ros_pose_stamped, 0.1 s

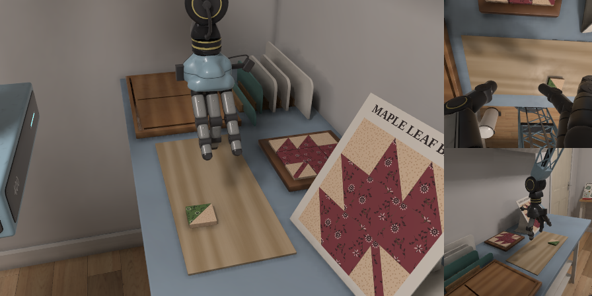R 516 204 135, 0 -2 -100, 0 -100 2, 85, tips 0 -55 176, 30 123 159, 0 53 178, -30 122 159. Camera 333 -595 598, 22 82 -53, 97 -26 1
pose: {position: {x: 0.5163, y: 0.2041, z: 0.1348}, orientation: {x: 1.000, y: -0.001, z: 0.002, w: 0.008}}
gripper: {position: 0.0850}
thumb: {thumb_x: 0.0000, thumb_y: -0.0553, thumb_z: 0.1759}
index: {index_x: 0.0303, index_y: 0.1228, index_z: 0.1588}
middle: {middle_x: 0.0000, middle_y: 0.0530, middle_z: 0.1782}
ring: {ring_x: -0.0303, ring_y: 0.1225, ring_z: 0.1590}

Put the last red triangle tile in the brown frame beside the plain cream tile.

finished: true
